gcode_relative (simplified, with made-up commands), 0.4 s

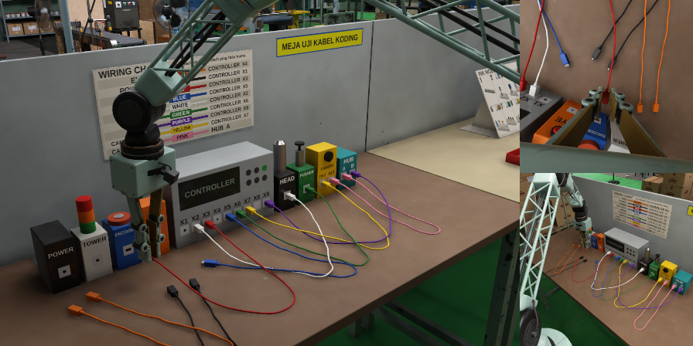R 616 -755 939, 2 -5 -100, 96 29 0, 15. Base. Camera 1041 233 1540, -56 -74 -37, -79 61 -2

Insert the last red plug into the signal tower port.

G91 G1 X70.9 Y-31.7 Z-0.4 A-0.1 B-0.1 C-13.1 S0.2
